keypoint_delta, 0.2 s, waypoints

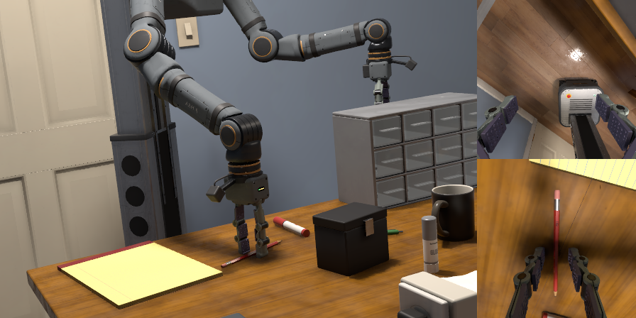R -17 443 1388, 0 100 0, -72 0 70, 36. L 380 300 2048, 0 100 0, -33 0 -94, 106. Camera 1222, -2 19 98, 100 10 0

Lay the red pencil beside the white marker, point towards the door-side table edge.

R500501500494499507508499493 L500500500500500499500500499
